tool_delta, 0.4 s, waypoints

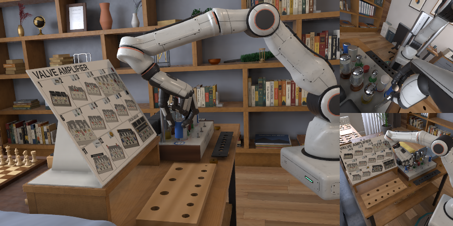R 13 262 1139, 0 99 14, 100 0 2, 20, tips 21 46 176, 34 88 178, 9 86 177, -15 61 79, -31 59 72. Base. Camera 1178, -1 20 98, 100 6 0

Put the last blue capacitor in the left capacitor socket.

R495499507499502502486t503529490i497483494m500488495r500500500l501500500 B500500500
